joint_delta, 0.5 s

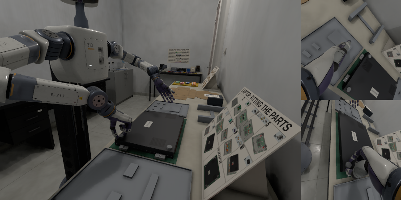R joints 56 72 -88 126 66 -36 -4, 384 -193 36, -1 1 -100, 49 87 0, 14, tips 15 28 124, 16 68 126, 7 45 70, -10 42 63, -22 41 57. L joints 6 78 -29 127 53 -43 129, 465 256 110, 30 -81 -50, -54 -58 61, 30, tips 56 -104 74, 27 -143 97, 4 -154 102, -18 -145 97, -40 -123 85. Torso joints 718. Base. Camera 688 -690 380, -31 90 -30, 94 33 3

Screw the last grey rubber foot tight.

R500500500500500500500486t489513500i511487499m500500500r500500500l500500500 L500500500500500500500499t501500500i500500500m500501501r500500500l500500500
